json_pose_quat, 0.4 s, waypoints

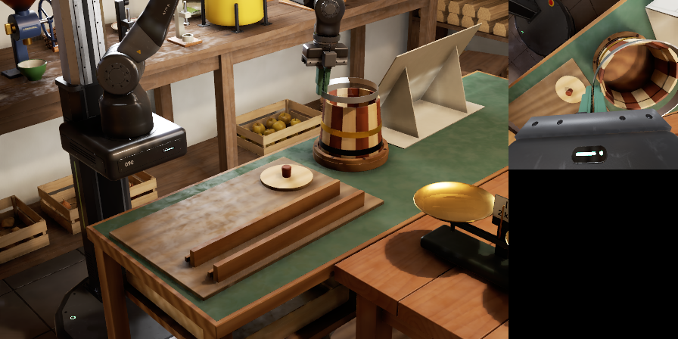R 478 359 210, -3 -8 -100, 44 90 -9, 3. Base. Camera 1838 -976 936, -70 56 -45, 64 77 -4
{"arm": {"position": [0.478, 0.359, 0.210], "rotation": [0.008, -0.224, -0.973, 0.044], "gripper": 0.003}, "base": [0.000, 0.000, 0.000]}

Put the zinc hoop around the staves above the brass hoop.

{"arm": {"position": [0.480, 0.370, 0.209], "rotation": [0.008, -0.225, -0.974, 0.040], "gripper": 0.000}}
